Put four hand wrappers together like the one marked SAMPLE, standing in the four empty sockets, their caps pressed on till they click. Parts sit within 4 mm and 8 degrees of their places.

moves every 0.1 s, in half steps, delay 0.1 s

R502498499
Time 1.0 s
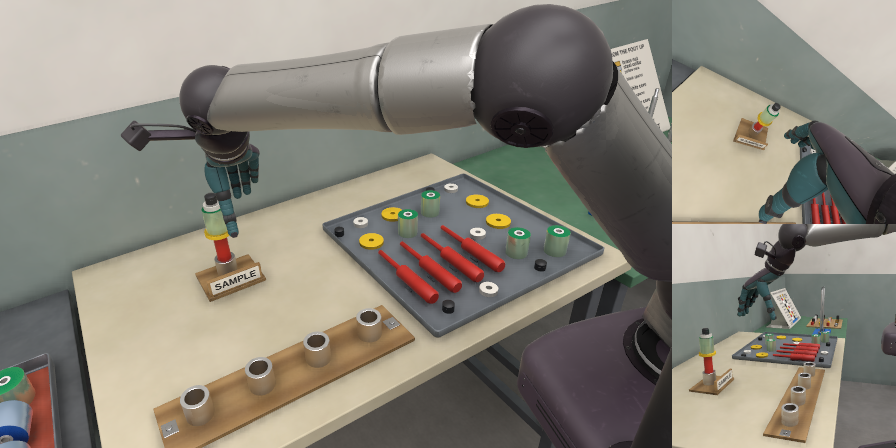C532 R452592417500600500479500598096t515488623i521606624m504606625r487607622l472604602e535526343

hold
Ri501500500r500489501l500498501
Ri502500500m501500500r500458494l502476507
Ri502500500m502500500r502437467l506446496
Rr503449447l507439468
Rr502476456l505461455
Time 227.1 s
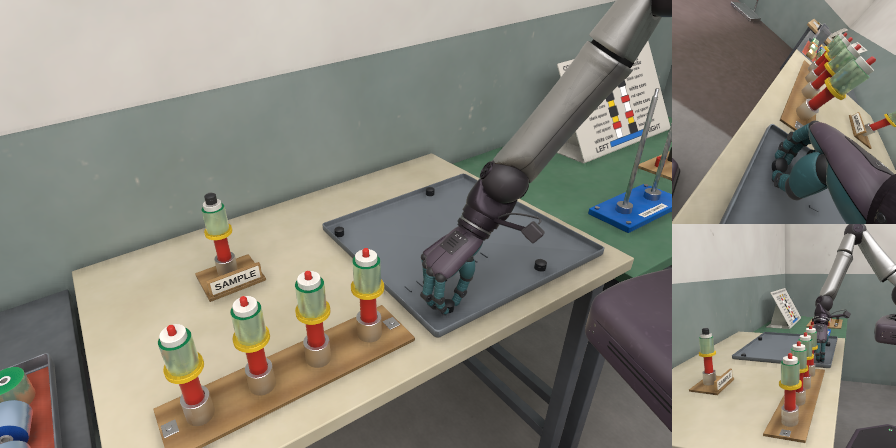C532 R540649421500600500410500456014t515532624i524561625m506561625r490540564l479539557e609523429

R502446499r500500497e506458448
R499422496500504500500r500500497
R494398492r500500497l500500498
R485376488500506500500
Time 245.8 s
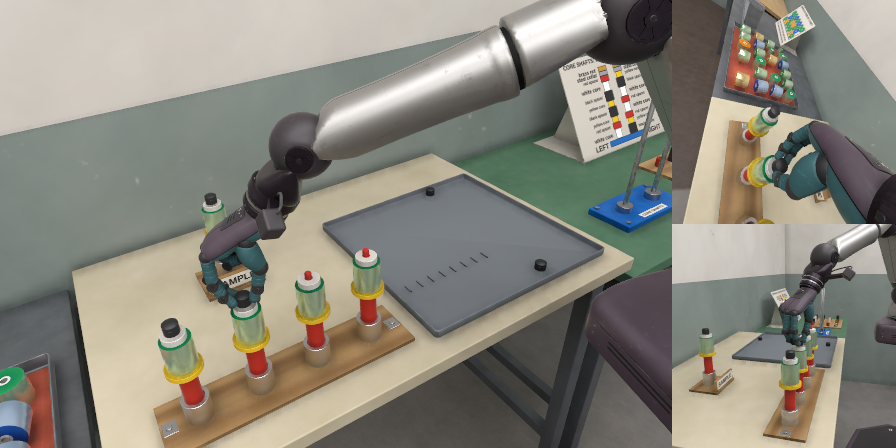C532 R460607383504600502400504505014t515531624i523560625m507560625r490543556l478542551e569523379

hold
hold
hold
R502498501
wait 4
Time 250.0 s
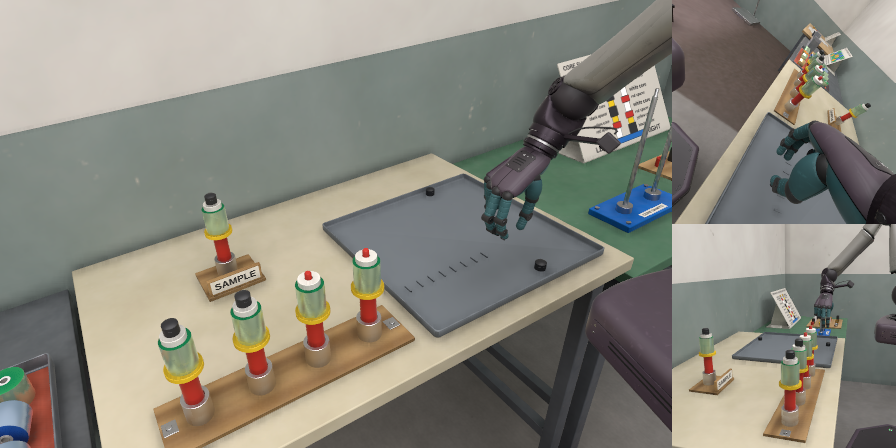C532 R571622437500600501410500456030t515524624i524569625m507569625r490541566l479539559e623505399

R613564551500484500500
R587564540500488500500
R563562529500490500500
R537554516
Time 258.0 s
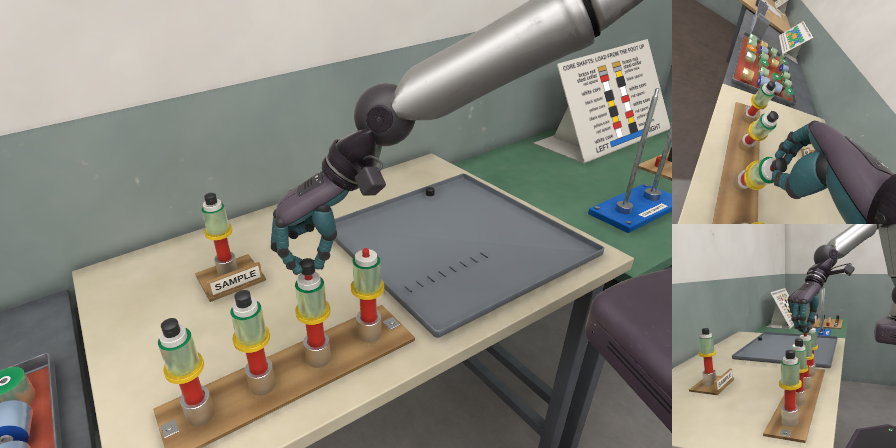C532 R482604395498600500400498497015t515532624i523562625m507561625r490542556l478541551e588511389

R502508499
hold
hold
hold
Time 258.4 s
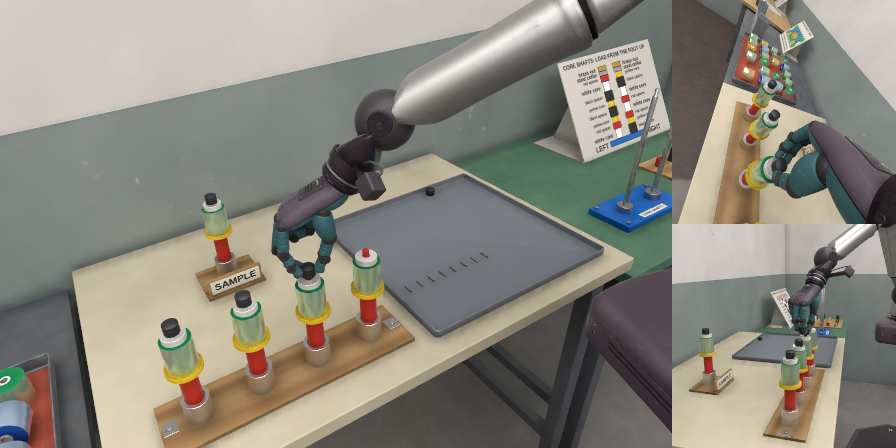C532 R482605395498600500400498497015t515532625i523561625m507561625r490542556l478541551e588511389

hold
R502502499
R502504499
R502508499
R502508499
R502508499
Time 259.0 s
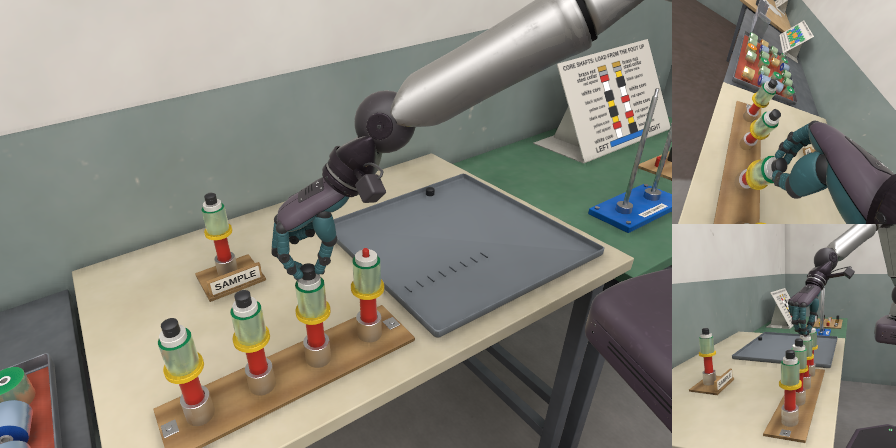C532 R482606395498600500400498497015t515532625i523561625m507561625r490542556l478541551e587511389

R502508499
Rt501514496m499493497
Rt502516495i499493498m499492496
Rt502518494i499492497m499491496
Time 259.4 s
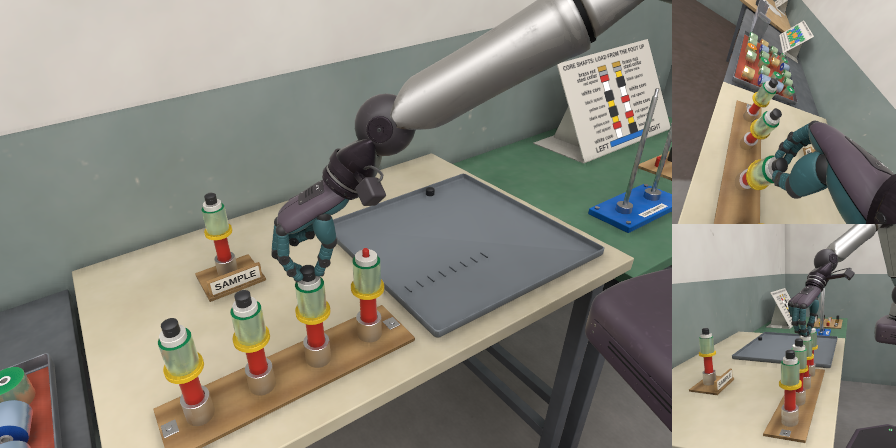C532 R482607395498600500400498497014t514532625i523561625m506561625r490542556l478541551e587512389

Rt502517494
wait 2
Rt501508498i499496499m500496498
Rt500500501i500500501m500500501
R504500501t500498500i500502500m500502500
R504496501t500496500i500504500m500504500
R504484501t500494499i500507499m500507499r500499502l500499502
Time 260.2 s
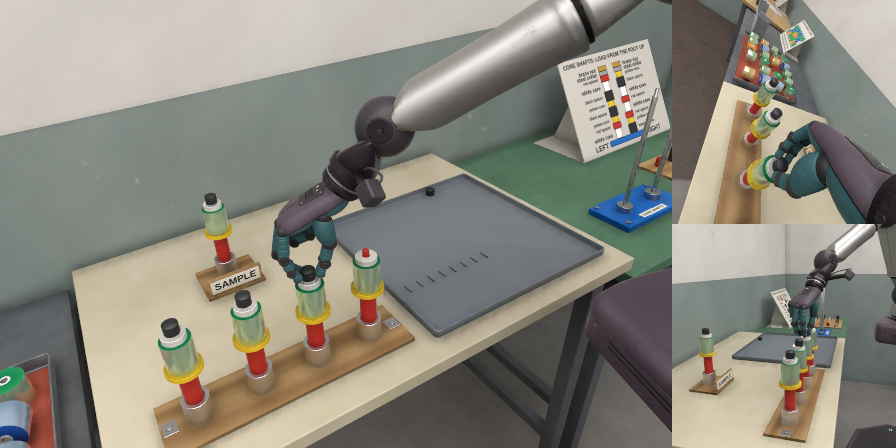C532 R482607395498600500400498497017t514530625i524562625m506562625r490542556l478541551e587512389

R505470503500502500500i500507500m500507500r500497503l500499504
R514466518500512500500i500504500r500498506l500499503
R525470538500524500500m501501501r500499504l501499505
R537482562500536500500t501500500r500500503
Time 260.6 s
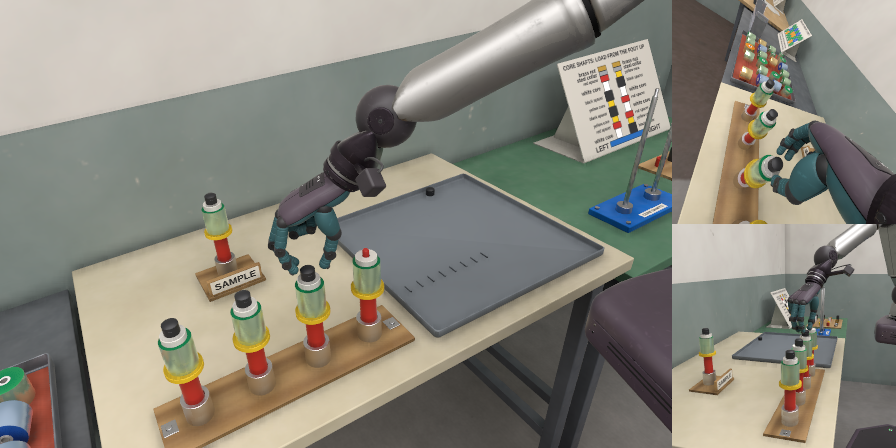C532 R483603397498600500400498500029t514525624i524569625m506569625r490540561l478540555e588511389

R545492580500546500500r500500502l501499504
R550500592500552500500r500500502l500500502
R550504598500554500500r500500502
R552508599500556500500r500500502l500500501
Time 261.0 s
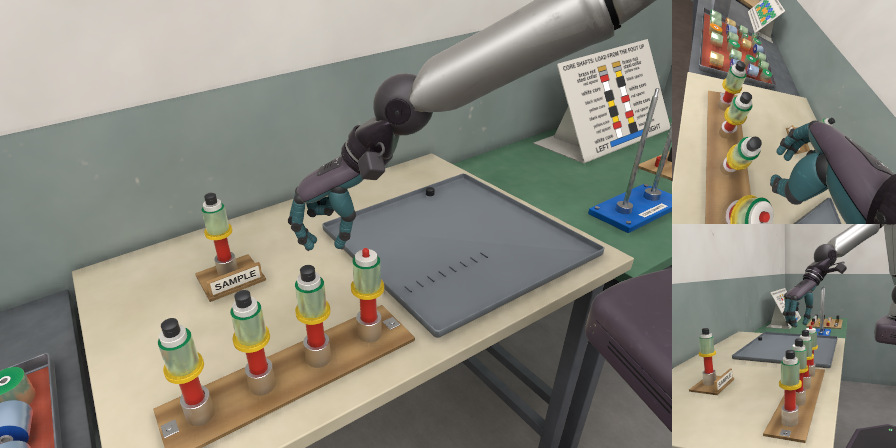C532 R489602409498600500403498523029t515525624i524569625m507569625r490540564l479539559e592508385

R552510599500556500500r500500502
R551512596502556501500
R551516596502556501500
R551518596502556501500
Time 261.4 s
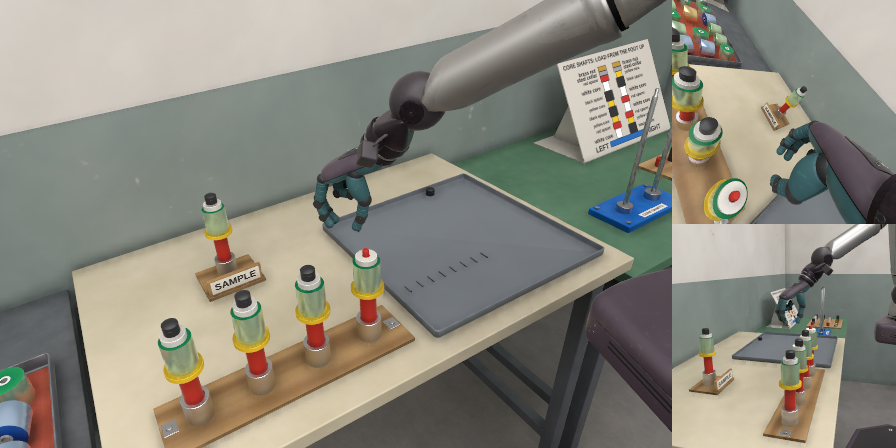C532 R497604424499600500414499551029t515525624i524569625m507569625r490540566l479539560e592508380

R550516598500558500500
R552516599501558498500
R552516599501558498500
R555516598501556498500
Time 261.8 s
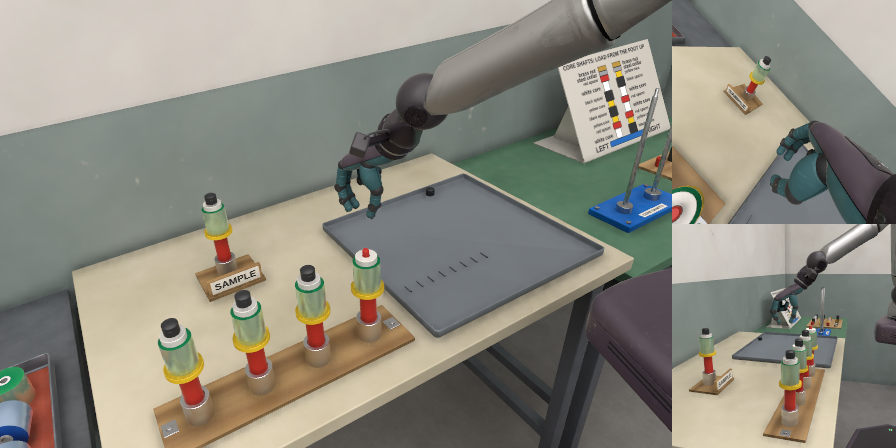C532 R504607440499600500434499575029t515525624i524569625m507569625r490540566l479539560e588510377

R555516596500556500500
R555518596502556501500
R555518596502556501500e441538495
R553518597502556501500
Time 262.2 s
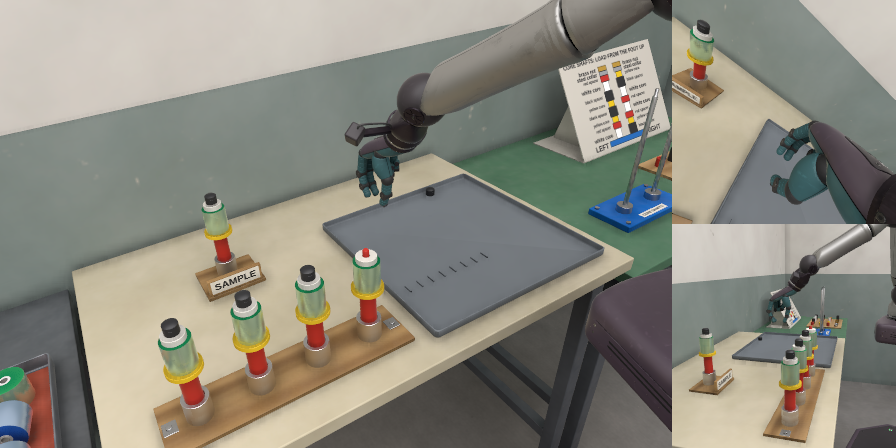C532 R512610455499600500459499591029t515525624i524569625m507569625r490540566l479539560e581513376

R555516598500556500500
R554516599500558500500
R554516599500558500500
R554516599501556498500
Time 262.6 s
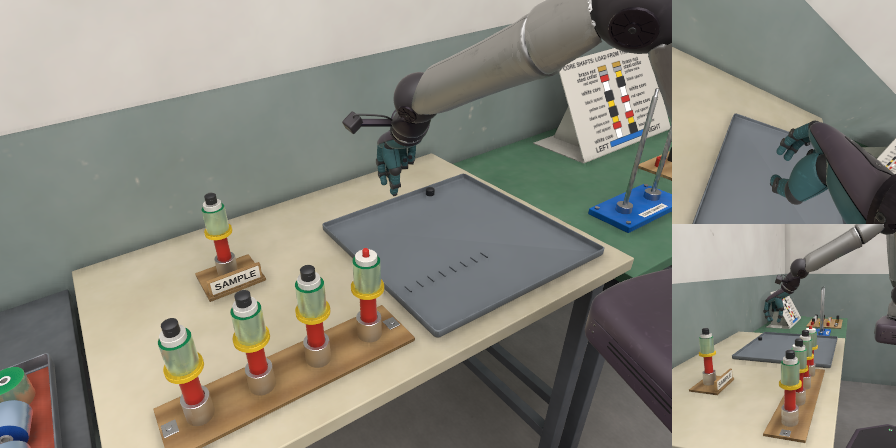C532 R520613470499600500488500599029t515525624i524569625m507569625r490540566l479539560e572520377

R552516599500556500500
R552518599500556500500
R552520599500556500500
R553518597500556500500
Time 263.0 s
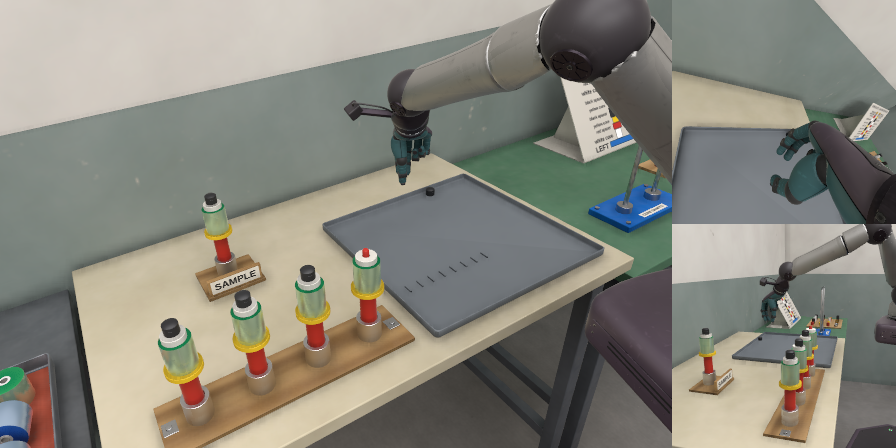C532 R528616486500600500518500598029t515525624i524569625m507569625r490540566l479539560e563528384

R555518598500556500500
R555518598502556501500
R555520598500556500500
R553524595500556500500
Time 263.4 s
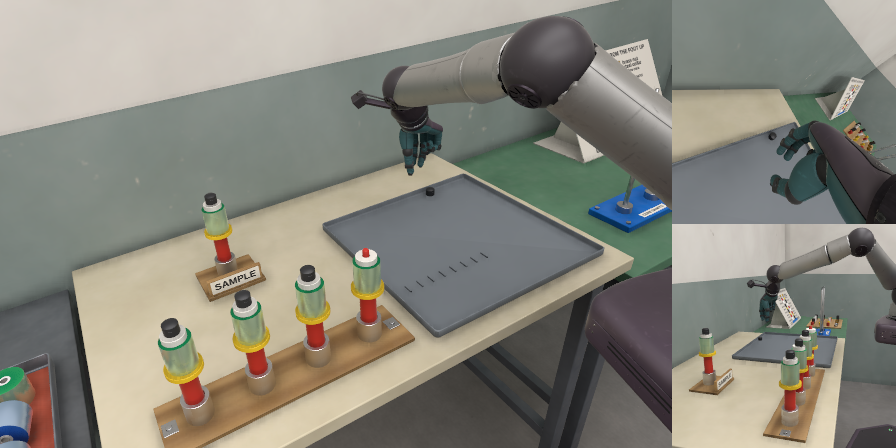C532 R535619501500600500547500588029t515525624i524569625m507569625r490540566l479539560e558538395

R553528595500558500500
R552534593500556500500
R549542588500556500500
R542552575500552500500
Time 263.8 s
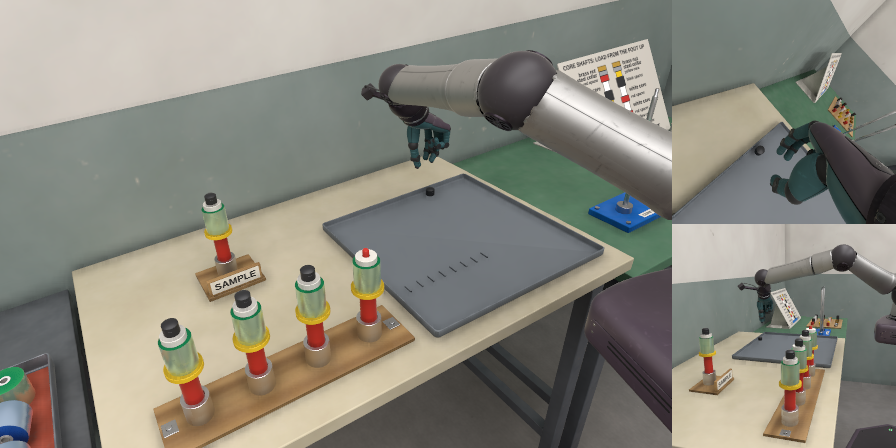C532 R543623516500600500571500570029t515525624i524569625m507569625r490540566l479539560e556551411

R535558561500548500500
R526560542500538500500
R518558526502528501500
R510550511501518502500
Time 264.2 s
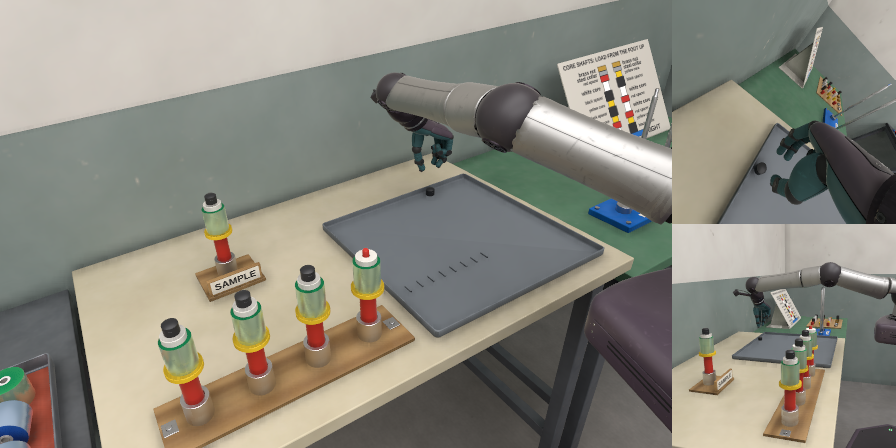C532 R548632526501600500586499550029t515525624i524569625m507569625r490540566l479539560e561567428

R505540503
R504528499
R502518499500500500500
R502510499
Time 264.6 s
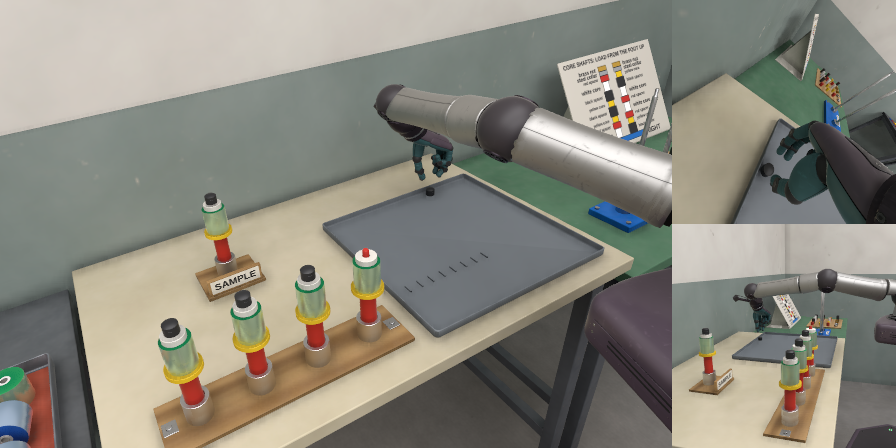C532 R548639527500600500589500545029t515525624i524569625m507569625r490540566l479539560e563573432

R502504499
hold
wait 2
R503506497
R505516495
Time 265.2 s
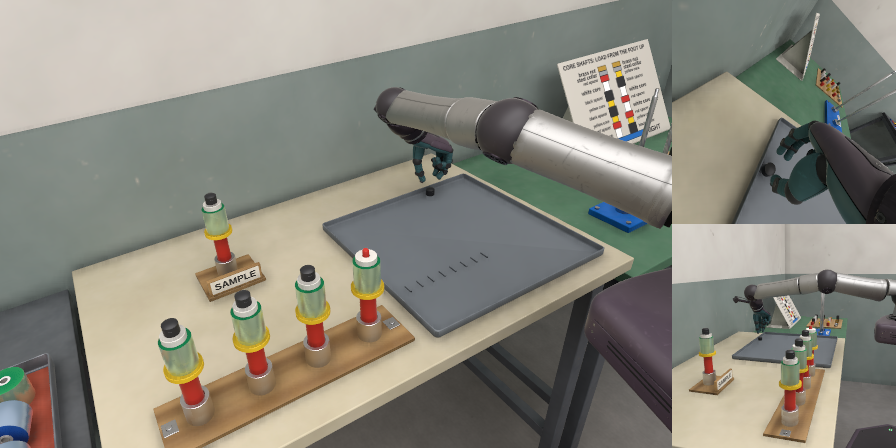C532 R549640527500600500589500545029t515525624i524569625m507569625r490540566l479539560e562574432

R507532496
R509542496
R507542496
R505534497
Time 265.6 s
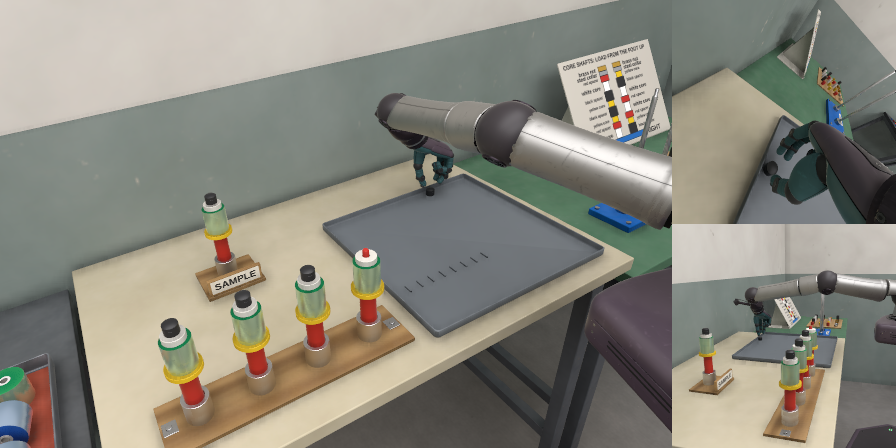C532 R549644527500600500589500545029t515525624i524569625m507569625r490540566l479539560e562575432

R503524497
R505516497
hold
hold
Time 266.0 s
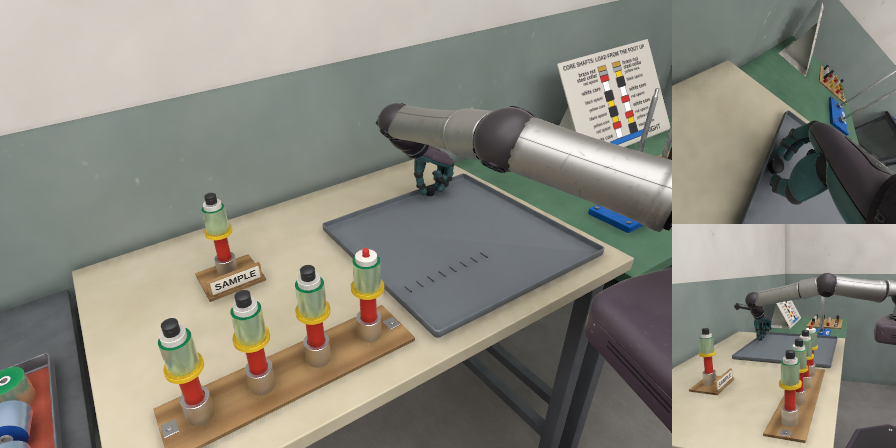C532 R550649527500600500589500545029t515525624i524569625m507569625r490540566l479539560e562578432

R502500499
hold
hold
R501498498t500504501i500496501m500495500
R499498498
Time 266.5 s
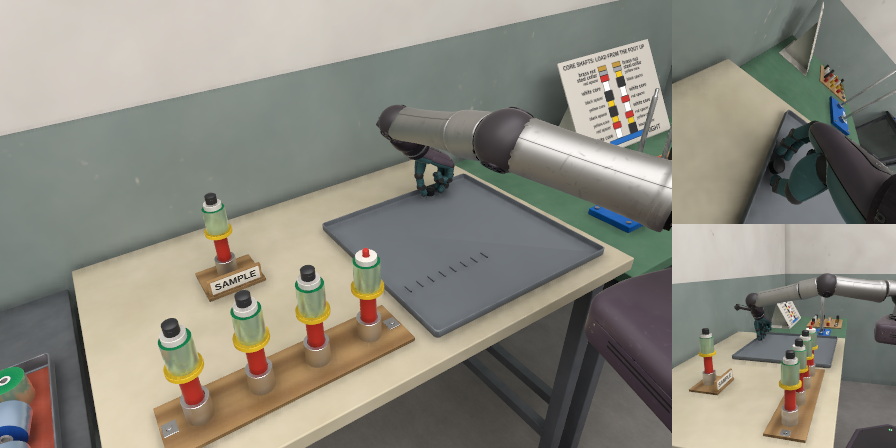C532 R550649527500600500589500545029t515525624i524569625m507568625r490540566l479539560e562578432

R499498498500498500500t500504500i500495500m500494500
Rt500506500i500493500m500494500
Ri500493500m500494500
R501498498500498500500t500499500i500499500m500494500
